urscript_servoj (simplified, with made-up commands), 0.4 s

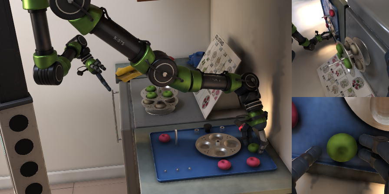R joints 10 39 38 -41 -76 -86, 657 -396 879, 0 1 -100, 7 100 1, 52, tips 0 -36 146, 12 34 147, -12 34 147. L joints 52 -9 107 34 -106 -136, 345 298 986, 18 -92 -35, 30 39 -87, 126, tips 0 75 145, 12 -74 147, -12 -74 147. Torso joints 747. Base. Camera -230 -1378 1704, 38 82 -42, 89 -45 -7
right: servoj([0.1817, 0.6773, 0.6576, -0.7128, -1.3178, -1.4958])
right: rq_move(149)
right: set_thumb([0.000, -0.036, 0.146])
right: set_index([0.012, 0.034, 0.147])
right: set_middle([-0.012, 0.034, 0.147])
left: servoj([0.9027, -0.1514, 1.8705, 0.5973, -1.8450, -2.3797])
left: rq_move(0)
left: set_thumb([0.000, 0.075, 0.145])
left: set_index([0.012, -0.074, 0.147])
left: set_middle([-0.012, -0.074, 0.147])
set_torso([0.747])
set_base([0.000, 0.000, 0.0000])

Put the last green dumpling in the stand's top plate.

right: servoj([0.1813, 0.6857, 0.6420, -0.7140, -1.3127, -1.4904])
right: rq_move(182)
right: set_thumb([0.000, -0.026, 0.146])
right: set_index([0.012, 0.026, 0.147])
right: set_middle([-0.012, 0.025, 0.147])
set_base([0.000, 0.000, 0.0001])
